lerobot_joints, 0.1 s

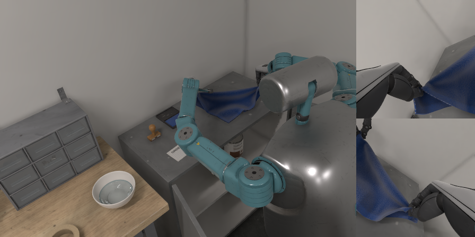R joints 89 65 -54 126 49 -95 68, 568 -326 911, 15 -6 -99, 93 -32 16, 0, tips 14 37 125, 21 50 126, 3 50 125. L joints 102 2 -69 53 57 -46 17, 767 -67 908, 30 -21 -93, -76 54 -37, 0, tips 16 -39 125, 22 -50 126, 4 -46 125. Torso joints 128. Camera -230 709 1735, 66 -44 -61, -63 -77 -12
{"right_j1.pos": 89.3, "right_j2.pos": 65.2, "right_j3.pos": -54.2, "right_j4.pos": 125.8, "right_j5.pos": 49.2, "right_j6.pos": -95.3, "right_j7.pos": 67.7, "right_grip.pos": 0, "right_thumb_x.pos": 13.9, "right_thumb_y.pos": 36.7, "right_thumb_z.pos": 124.5, "right_index_x.pos": 21.2, "right_index_y.pos": 49.8, "right_index_z.pos": 125.5, "right_middle_x.pos": 2.8, "right_middle_y.pos": 50.3, "right_middle_z.pos": 125.2, "left_j1.pos": 101.7, "left_j2.pos": 2.3, "left_j3.pos": -68.6, "left_j4.pos": 53.1, "left_j5.pos": 57.3, "left_j6.pos": -45.6, "left_j7.pos": 16.6, "left_grip.pos": 0, "left_thumb_x.pos": 15.6, "left_thumb_y.pos": -39.0, "left_thumb_z.pos": 124.8, "left_index_x.pos": 21.8, "left_index_y.pos": -50.0, "left_index_z.pos": 125.6, "left_middle_x.pos": 4.4, "left_middle_y.pos": -46.5, "left_middle_z.pos": 124.7, "t1.pos": 127.6}

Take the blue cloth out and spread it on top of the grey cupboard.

{"right_j1.pos": 87.4, "right_j2.pos": 65.6, "right_j3.pos": -54.7, "right_j4.pos": 125.1, "right_j5.pos": 49.0, "right_j6.pos": -93.7, "right_j7.pos": 67.8, "right_grip.pos": 0, "right_thumb_x.pos": 21.0, "right_thumb_y.pos": 79.7, "right_thumb_z.pos": 100.5, "right_index_x.pos": 17.6, "right_index_y.pos": 21.9, "right_index_z.pos": 109.2, "right_middle_x.pos": 5.4, "right_middle_y.pos": 36.9, "right_middle_z.pos": 117.1, "left_j1.pos": 100.7, "left_j2.pos": 0.9, "left_j3.pos": -68.8, "left_j4.pos": 50.0, "left_j5.pos": 58.1, "left_j6.pos": -45.4, "left_j7.pos": 14.5, "left_grip.pos": 0, "left_thumb_x.pos": 20.6, "left_thumb_y.pos": -81.2, "left_thumb_z.pos": 100.4, "left_index_x.pos": 17.1, "left_index_y.pos": -20.2, "left_index_z.pos": 108.7, "left_middle_x.pos": 5.3, "left_middle_y.pos": -33.8, "left_middle_z.pos": 116.7, "t1.pos": 127.6}
